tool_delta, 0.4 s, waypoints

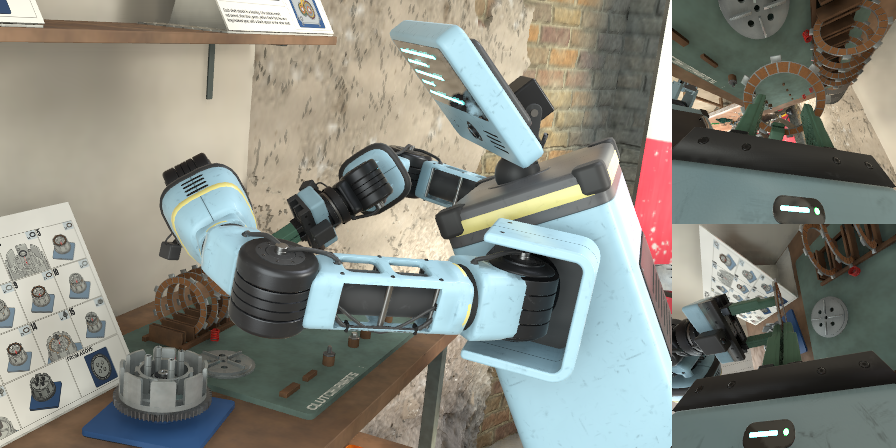R -84 399 1406, -78 55 -31, 29 74 61, 2. L -127 417 1381, 28 75 60, -56 -38 74, 50. Base. Camera 602, 2 24 97, 100 -9 0

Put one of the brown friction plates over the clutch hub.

R500500500500500500498 L500500505500500499519 B500500500
